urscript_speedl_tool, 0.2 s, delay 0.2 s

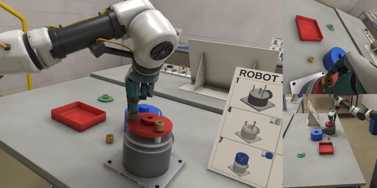R -6 233 523, 0 100 1, -16 -1 99, 9, tips 16 29 124, 16 62 125, 6 45 63, -10 43 56, -22 41 51. Base. Camera 387, 3 33 94, 100 -8 0

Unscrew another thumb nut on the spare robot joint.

speedl(in_tool([0.000, 0.000, 0.000, 0.00, 0.00, 0.00]), a=5)
rq_move(255)
set_thumb([0.010, -0.040, 0.011])
set_index([-0.003, 0.034, 0.013])
set_middle([0.000, 0.000, 0.000])
set_ring([0.000, 0.000, 0.000])
set_little([0.000, 0.000, 0.000])
set_base([0.000, 0.000, 0.00])
